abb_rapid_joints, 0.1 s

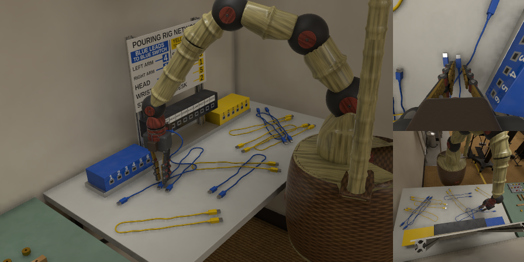R joints -10 34 29 82 0 35 -82, 643 103 40, -1 0 -100, 100 3 -1, 21. Torso joints 252. Base. Camera -66 1212 864, 40 -80 -44, -90 -42 -6
MoveAbsJ [-9.6,34.1,28.5,81.9,-0.3,35.5,-82.1], vmax, fine, tool0;
g_MoveTo 20.7;
Set_torso [252.0];
Set_base [0.0,0.0,0.0];

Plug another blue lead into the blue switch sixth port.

MoveAbsJ [-9.4,34.1,28.8,82.0,0.3,34.7,-83.5], vmax, fine, tool0;
Set_base [0.1,0.0,0.0];
